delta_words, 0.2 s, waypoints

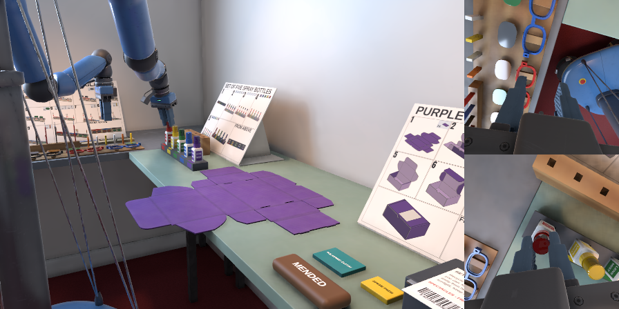R -260 249 1553, 12 96 27, 90 0 -43, 20. L -498 220 1513, 0 100 0, 51 0 -86, 38. Base. Camera 366, 0 24 97, 100 1 0

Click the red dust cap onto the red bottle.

R right 0 cw 1 close 20 L near 1 tipaway 0 B500500501
